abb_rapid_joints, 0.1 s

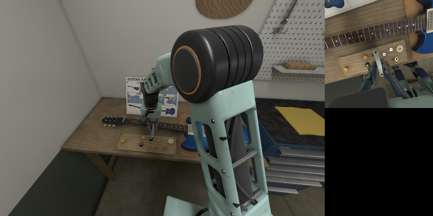R joints -43 28 -2 103 2 49 31, 396 320 141, 0 1 -100, 15 -99 -1, 17. Torso joints 425. Base. Head 15 42. Camera 1 157 688, 72 19 -67, 26 -97 0
MoveAbsJ [-42.8,27.6,-2.3,103.1,1.9,49.1,30.8], vmax, fine, tool0;
g_MoveTo 17.2;
Set_torso [424.7];
Set_base [0.0,0.0,0.0];
Set_head [15.0,42.0];

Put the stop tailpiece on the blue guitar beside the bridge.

MoveAbsJ [-39.0,25.8,-3.2,106.0,1.7,48.3,26.8], vmax, fine, tool0;
g_MoveTo 10.2;
Set_base [-0.2,-0.1,0.0];
